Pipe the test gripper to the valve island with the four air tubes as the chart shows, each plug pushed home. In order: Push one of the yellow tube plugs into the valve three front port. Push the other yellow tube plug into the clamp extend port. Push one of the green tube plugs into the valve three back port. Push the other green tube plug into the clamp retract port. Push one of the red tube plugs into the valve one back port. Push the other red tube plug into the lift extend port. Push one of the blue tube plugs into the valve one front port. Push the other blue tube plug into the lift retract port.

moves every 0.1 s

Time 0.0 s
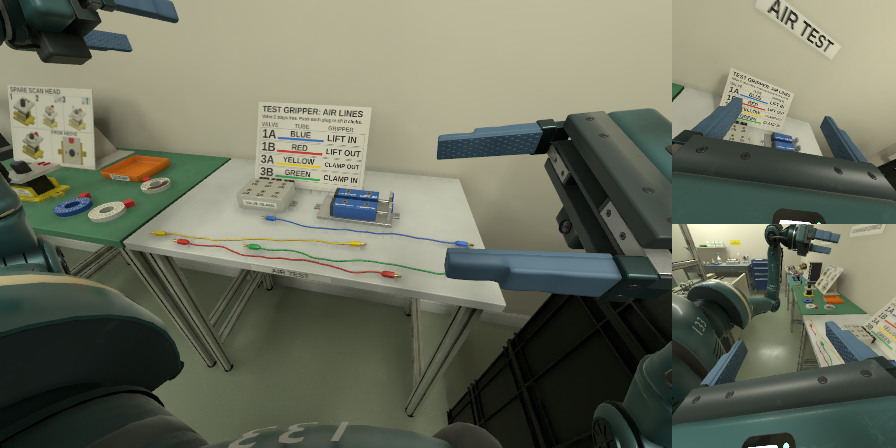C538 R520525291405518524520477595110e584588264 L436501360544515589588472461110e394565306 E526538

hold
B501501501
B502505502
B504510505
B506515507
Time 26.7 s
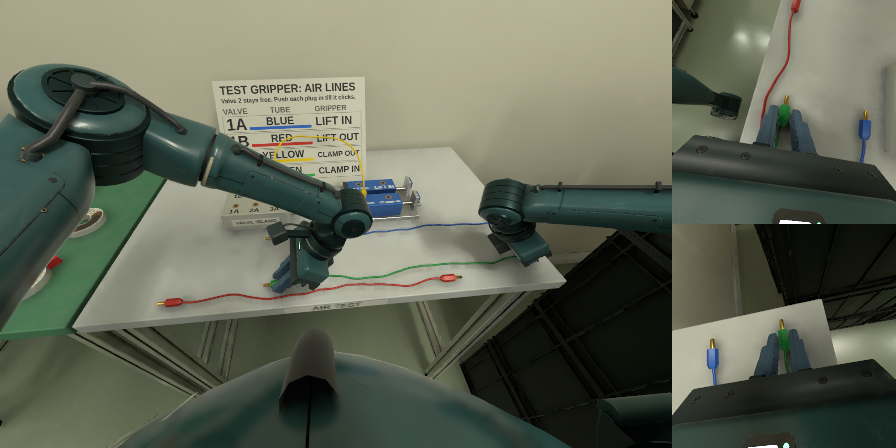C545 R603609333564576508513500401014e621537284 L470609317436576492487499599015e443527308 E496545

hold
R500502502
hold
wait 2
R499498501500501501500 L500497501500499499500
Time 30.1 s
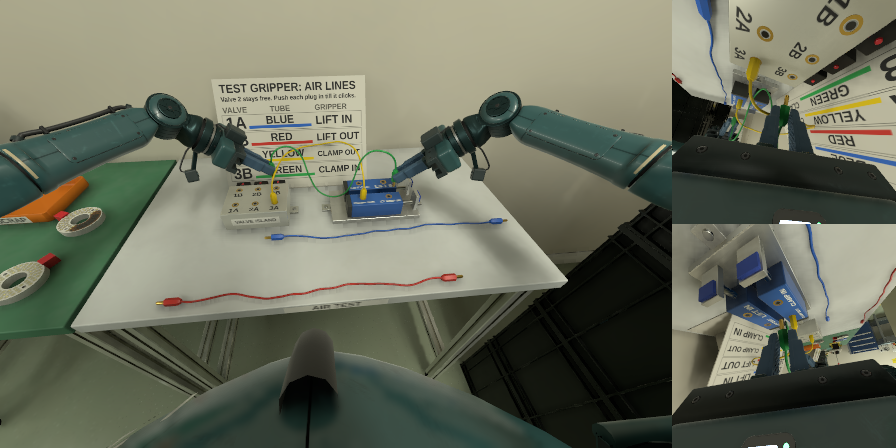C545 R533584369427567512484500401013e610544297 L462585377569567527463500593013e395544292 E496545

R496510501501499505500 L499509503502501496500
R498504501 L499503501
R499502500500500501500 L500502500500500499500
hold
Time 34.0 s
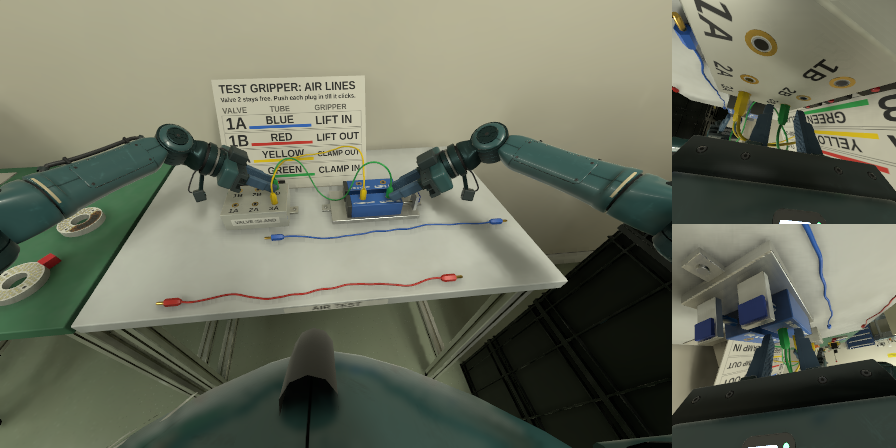C545 R533594369424564511485500401029e609551296 L461595377571565527464500593029e396552291 E496545

R513485497500500499500 L488484494e489488493
R514480496500500497500 L485480492499500502500
R513478494500499495500 L485478489498501505500
R509478492499498491500 L487478487497502509500
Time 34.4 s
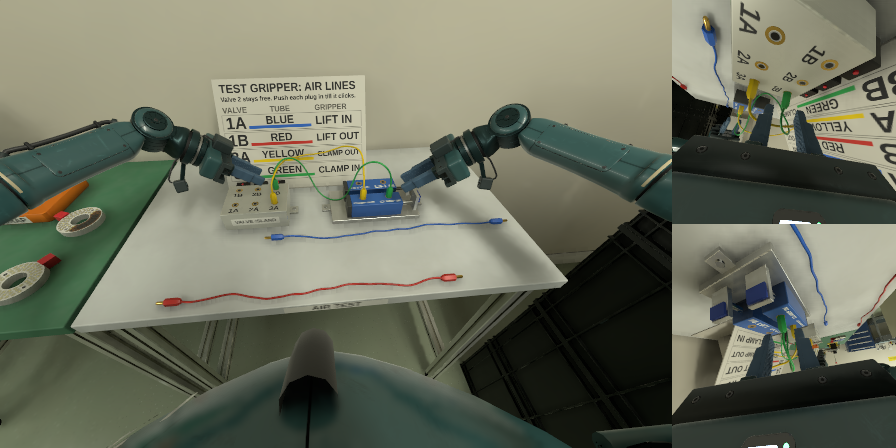C545 R539586367427567511485500401029e613547294 L455587374569567526464500593029e391545288 E496545

R505479490498498487500 L490479485496502513500
R501479489498497484500 L492479483495502515500
R499480488498497482500 L492480482494503517500
R500484488497498482500 L492483481493503517500
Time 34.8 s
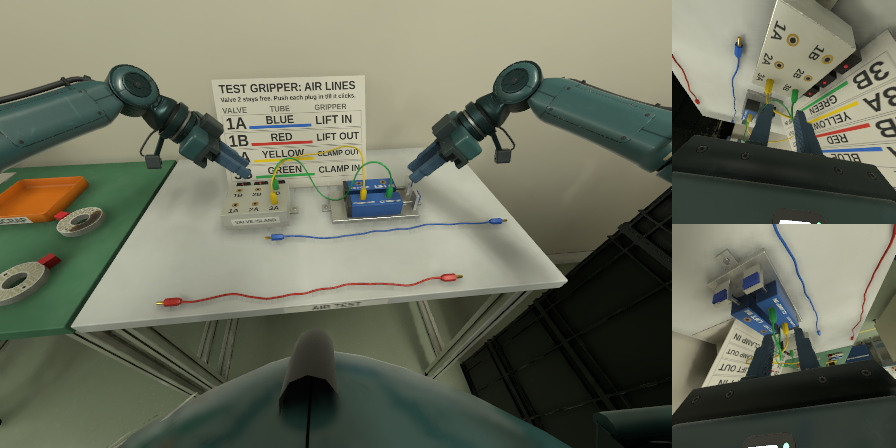C545 R540577363444582507489501401029e611538295 L450577367554582519467499595029e390535288 E496545

R502487486498498482500 L492486480494503517500e505475502
R504493484499497482500 L490494476495503518500e501478497
R506499481499497481500 L488499473495503518500e499482495
R508505479499497481500e496485501 L486505471495503518500e498486495
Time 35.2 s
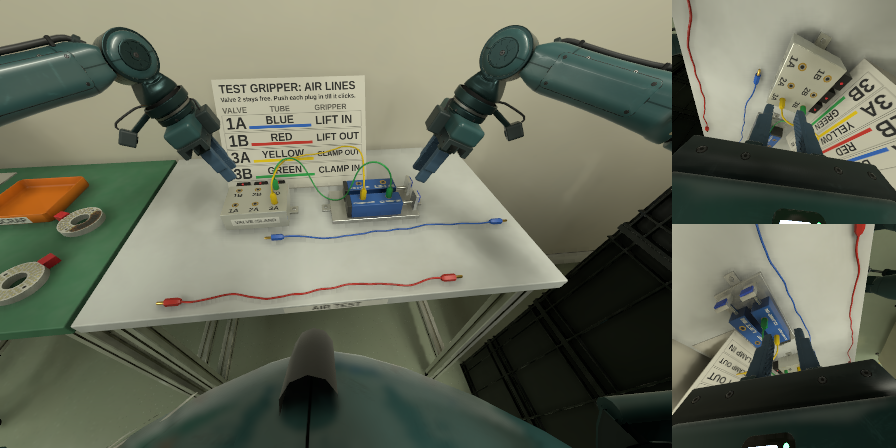C545 R542574356468595503493501400029e608531297 L446573357530595511471499596029e390525286 E496545

R509508478499497482500 L485508470495503518500
R510508477499497482500 L485509469495503518500
R510508478499498482500 L485509469495503517500
R510508478499497482500 L485509470495503517500
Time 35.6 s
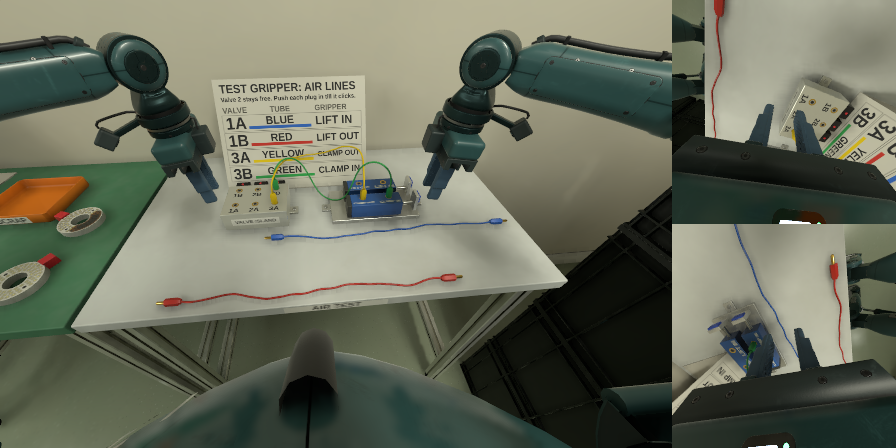C545 R546577346495600502497502400029e607526297 L439577343505600503476498597029e388522284 E496545

R510509478499497482500 L484509469495503518500
R510508478499497482500 L485508469496503518500e501490497
R510507478500497482500 L485508470496503518500
R509508478500497481500e490492506 L485509470495503518500
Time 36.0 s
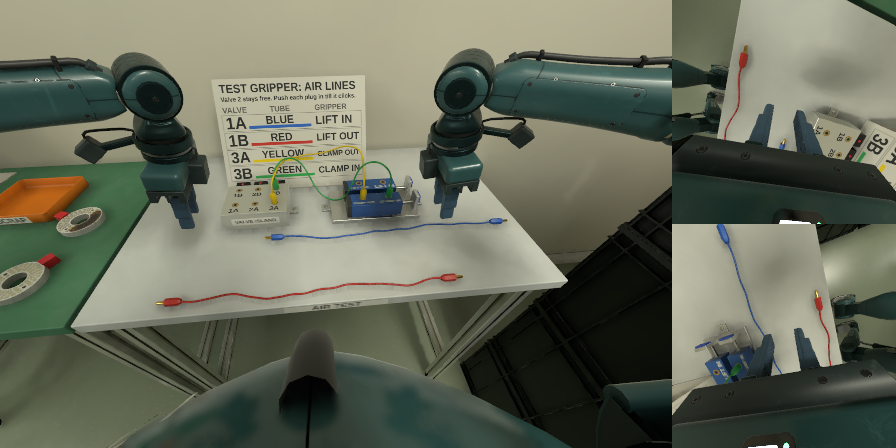C545 R551580336522598502503501400029e605524299 L433580330478597498481498598029e388518282 E496545

R509510478499498482500e488492507 L486511470495502517500
R508515480500498484500e487495508 L487515471496503516500
R508521480500498484500e485494509 L489520472497503516500
R507526481500498485500e483499511 L492526474497503514500
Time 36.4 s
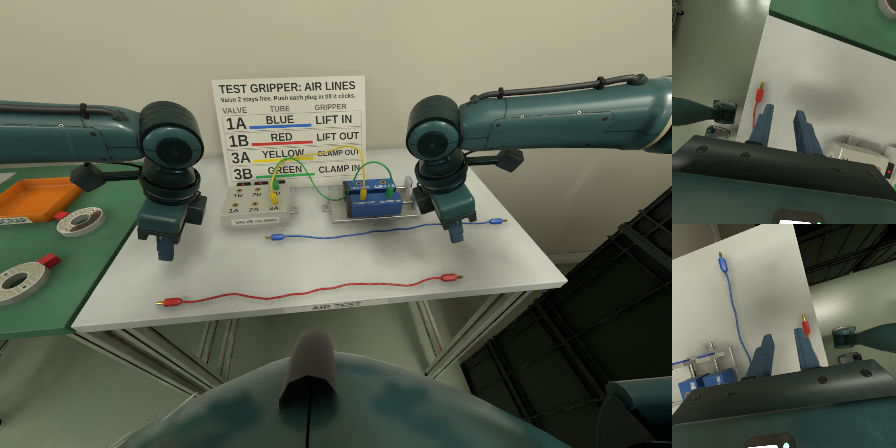C545 R555587327546589503506500400029e599521302 L427586318454589494485499599029e390518283 E496545

R506530483501497487500e484507512 L493531476498503513500
R505530484501498489500e485511512 L494530479498503512500
R504525486500499490500 L495525482498502510500
R503518490500499493500 L497518487499502507500
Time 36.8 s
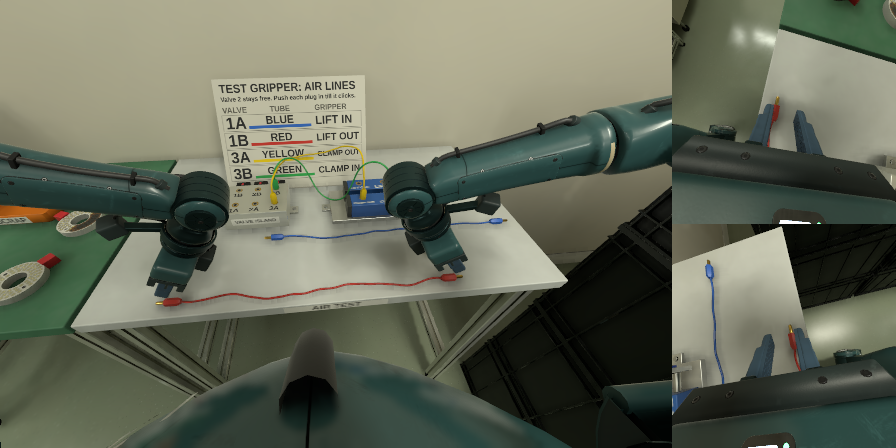C545 R557599320561579506509500400029e592525308 L424598308439579494490500599029e394523289 E496545

R502511494500499496500 L498511492499501504500
R501505497 L499505496
hold
R500500500500500500500
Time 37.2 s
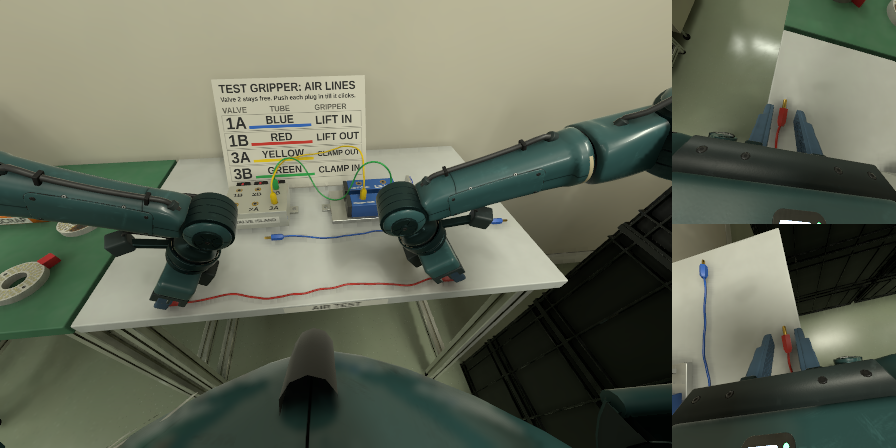C545 R558601318564577506510500401029e590527309 L424602306436577494491500600029e395524290 E496545

R500500500
R500501500
R499503500 L500502500
R499506500 L499505500
R499510500 L499509500
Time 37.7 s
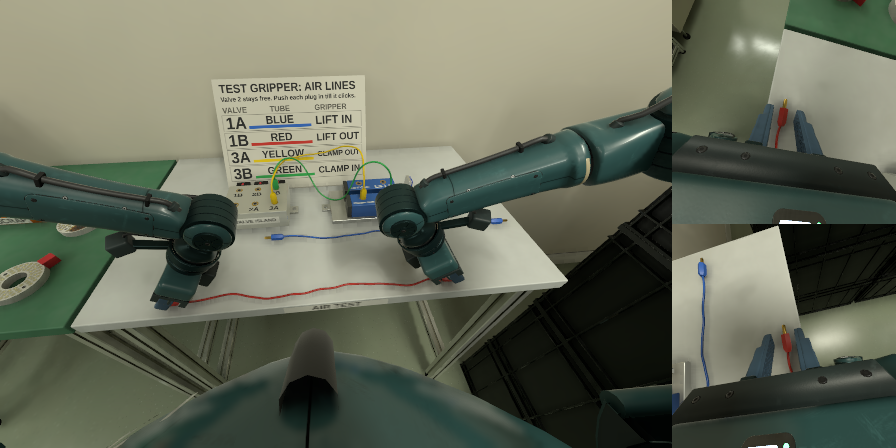C545 R557603319564577507510500401029e590528309 L424603306436577494491500600029e395525290 E496545

R499512499 L499511501
R499512499 L499511500
R500510500 L500510500
R500507500 L500507500
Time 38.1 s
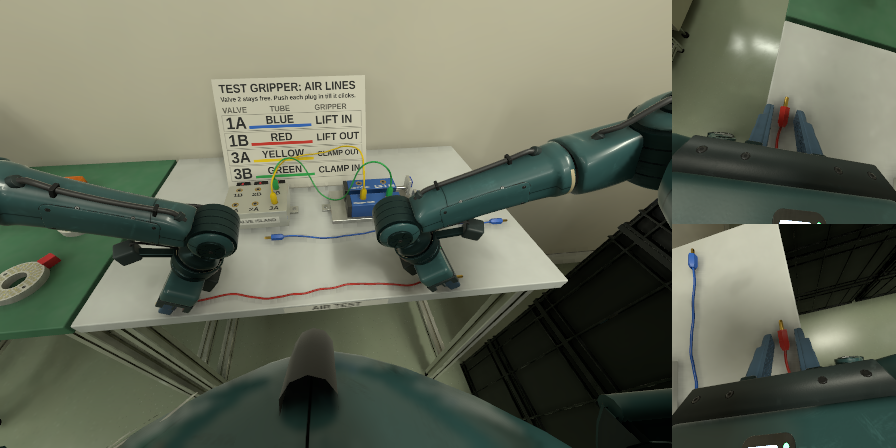C545 R557608318564577506510500401029e589531310 L423607306436577494491500600029e395528291 E496545

R500504500 L500504500
hold
hold
R500502500500500500471 L500501500500500500471
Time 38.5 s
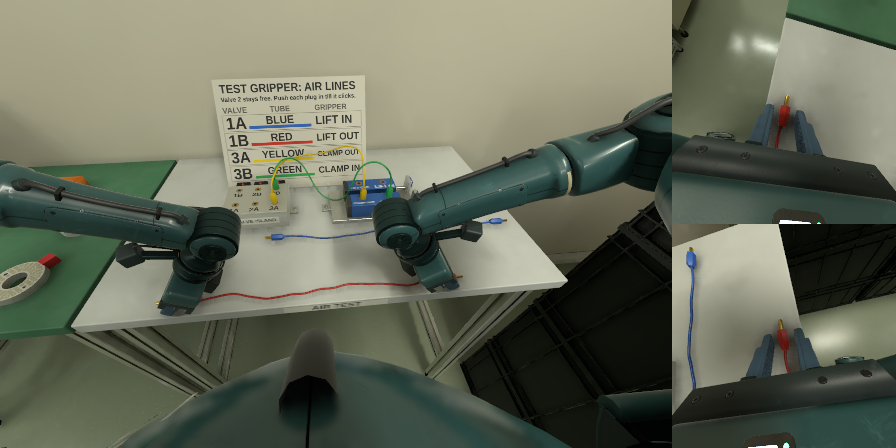C545 R557608318564576506510500401029e588531310 L423608306436577494491500600029e395528292 E496545

hold
hold
hold
hold
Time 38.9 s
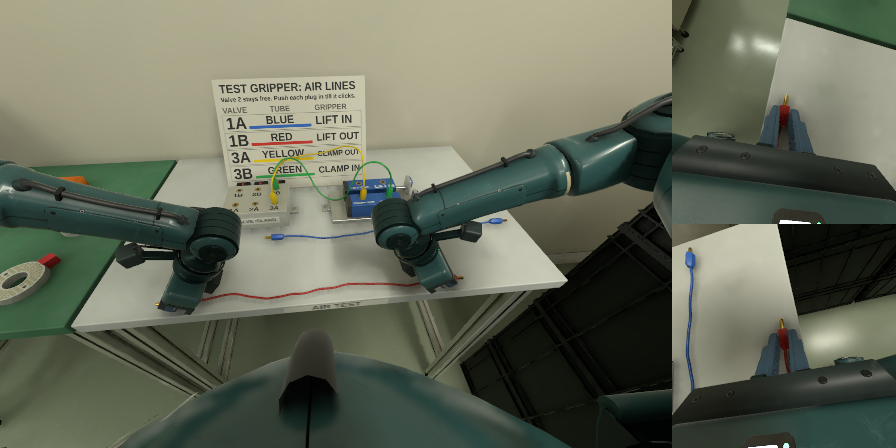C545 R557608318565576506510499401013e588531311 L423608306436577494490500600013e395528292 E496545

R500502502
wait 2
R499498502501501502500 L500497502500498499500
R499493503501503503500 L501492503501496498500
R498483502500507505500 L501483503501493496500
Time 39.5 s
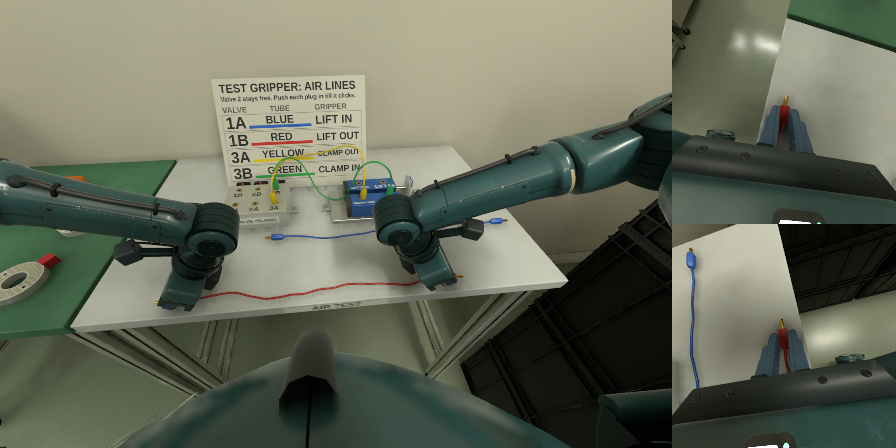C545 R557607318563578505508500400013e589530310 L423606307437578492488500599013e395527291 E496545

R496475503500509507500 L502476503501490494500
R494469506500511509500 L503470506502488492500e487484485
R493466509500512510500 L503467510503487490500e488484484
R491465515501512511500 L503467517504488488500e489486484
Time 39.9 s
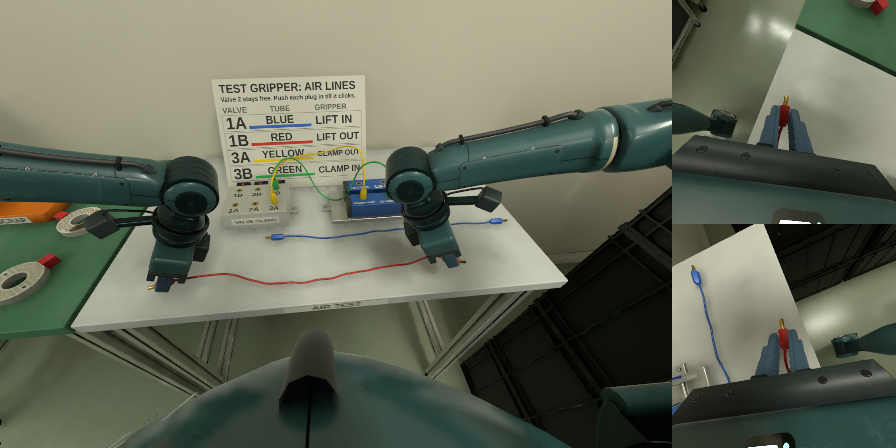C545 R554595321552585496492500400013e595525306 L424594309449585485471499596013e389522285 E496545

R488467522502511513500 L504468524505489487500
R485468529503510515500 L505469532506490486500
R483469534504509517500e502490496 L505469537507491485500
R482471536504507517500e500490497 L505471538508492484500
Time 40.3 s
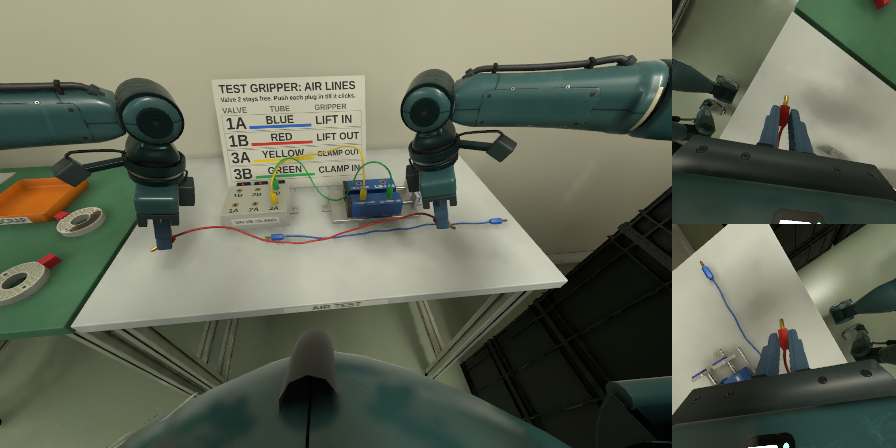C545 R548581333532595493476501403013e597520303 L426581322470595486456499590013e387518280 E496545

R481473536504506517500 L505473538508494484500
R481480534504503517500 L506479536508496484500
R480486533505501518500 L507485536508498484500
R480493531505498518500 L507493534509500484500
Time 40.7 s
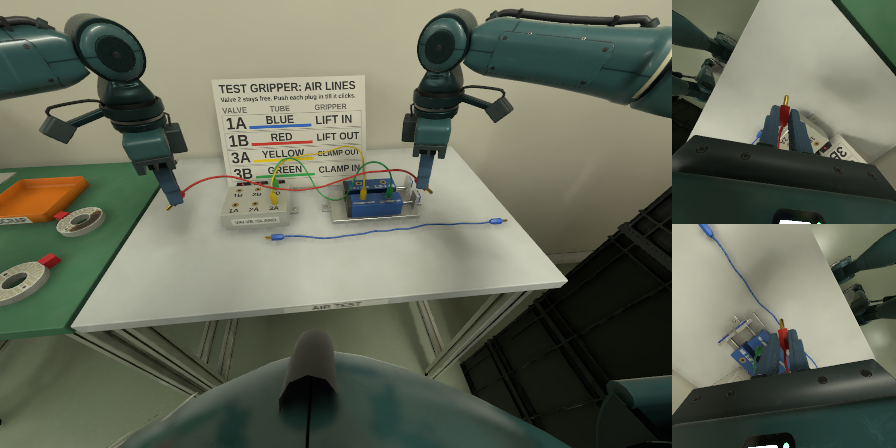C545 R540571348506600497471499404013e596520304 L429571338495600496450501587013e386518280 E496545

R479497531505496519500 L508497534509502484500
R479500529504495518500 L508499532509503484500e499508502
R479499529504495518500 L509498532509503483500e500508503
R479498530505495518500 L508498532510502483500
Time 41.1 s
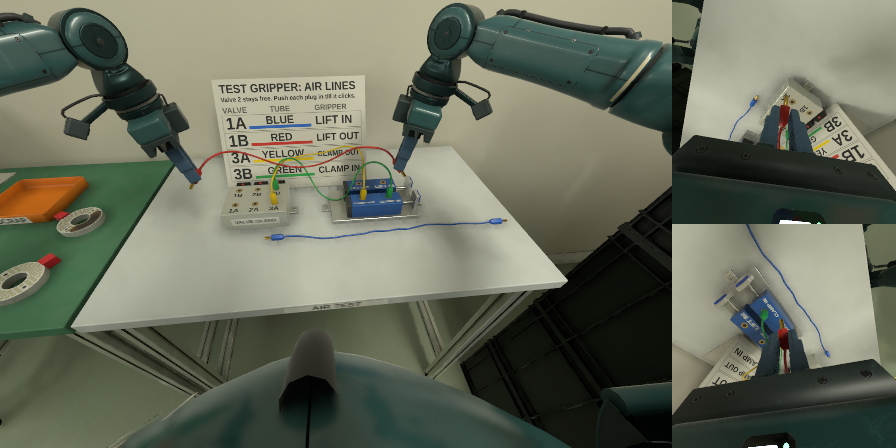C545 R531570361479598502478497403013e594525306 L432570352520598509454501589013e386522281 E496545

R479499529505495519500 L508498532510502483500
R480501528505495518500 L507499531509503484500
R482503526504495518500e492515506 L508502529508503484500
R484508522503495517500 L506508524508502485500
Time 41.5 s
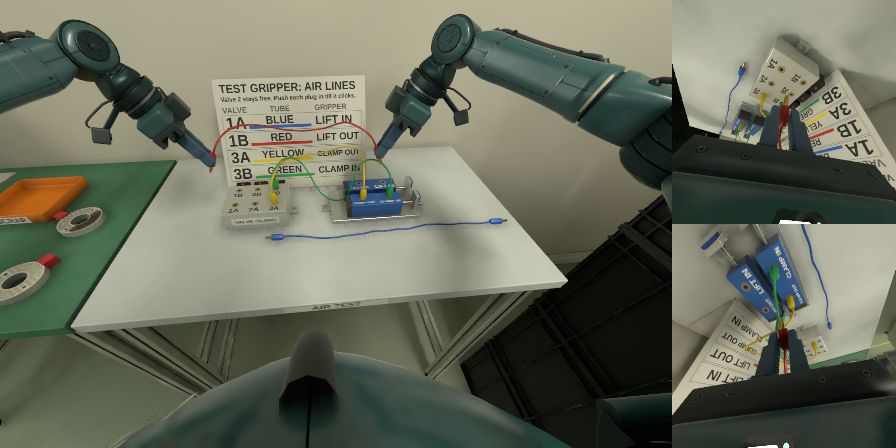C545 R522570373453588505486499401013e591531309 L436570365543588519458501591013e387529284 E496545

R486515518503495516500 L505515520508502485500
R489521514503496515500 L503521516507502486500
R491525511502496515500 L503525513506503487500
R493525509501496514500 L502525510506502488500
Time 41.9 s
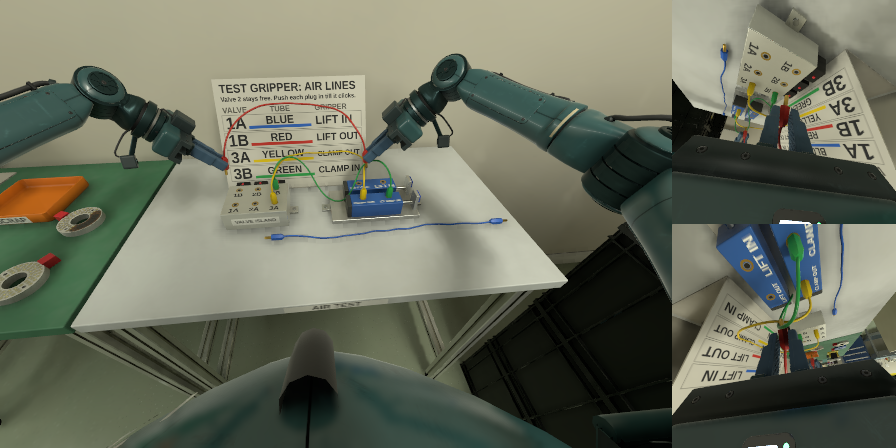C545 R517579380433574504493500400013e588542311 L438579373562574525462500592013e387540285 E496545

R494521508501496511500 L502522509505502489500e502520500
R496514506501497508500 L501515506503501492500
R497509503501498505500 L501509504502501496500
R499505501 L500504502501500498500
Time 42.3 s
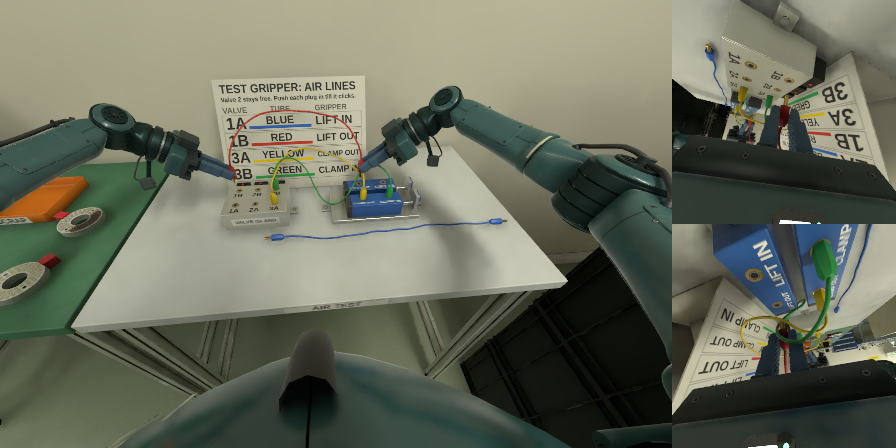C545 R515586382424565502498500400013e585550311 L439586376571565528464500593013e388546286 E496545

R499501500500500501500
L500500500500500500500
R500500500
hold
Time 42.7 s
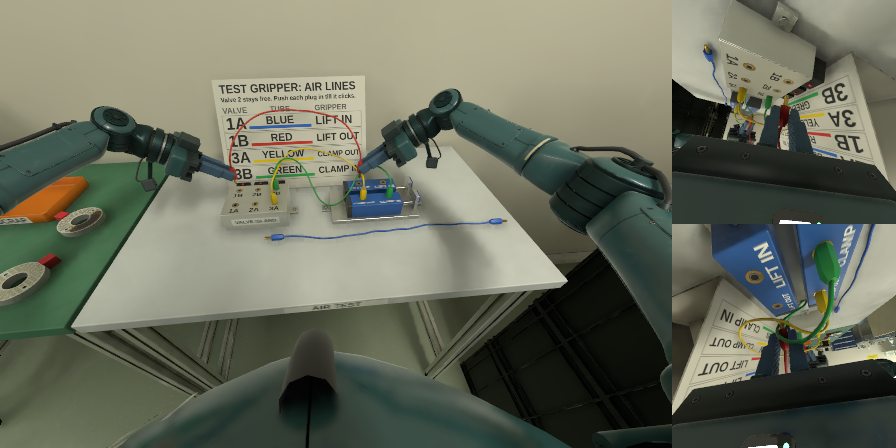C545 R515586382423564502498500400013e585550312 L439587376571564528464500593013e388547286 E496545

hold
hold
hold
hold
hold
